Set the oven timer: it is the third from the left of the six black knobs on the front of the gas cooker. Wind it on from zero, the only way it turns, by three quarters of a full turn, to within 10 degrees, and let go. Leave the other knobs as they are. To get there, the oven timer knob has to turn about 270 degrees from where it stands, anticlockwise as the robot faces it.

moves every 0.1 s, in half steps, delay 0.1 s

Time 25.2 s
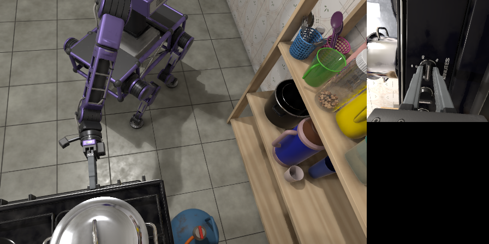C562 R461704295521500402499600500027e467647422

R500500502500500498512
R498500512
R495500524500500500520
R493500542
R488500558500500500526
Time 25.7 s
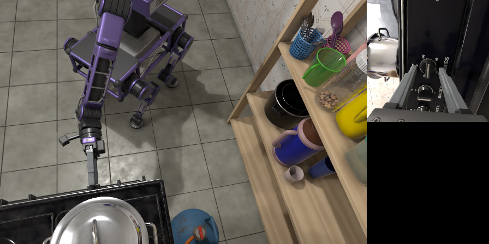C562 R460704298521500402500600500054e467644422

R486500566
R486498564
R488498554
R493500538
R495502522
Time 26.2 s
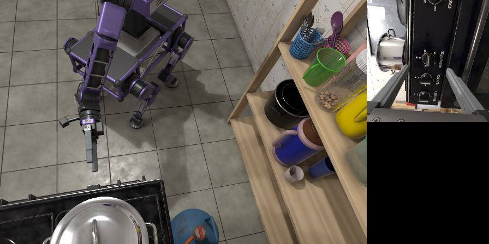C562 R457704314520500402500600500080e470633422

hold
hold
hold
R500500500
hold
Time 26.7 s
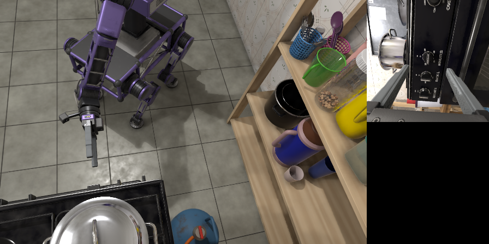C562 R457704317521500402500600500080e470632422

hold
hold
hold
hold
hold
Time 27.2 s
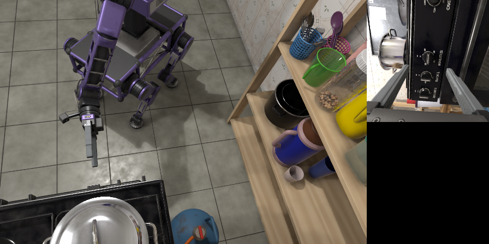C562 R457704317521500402500600500080e470632422

done
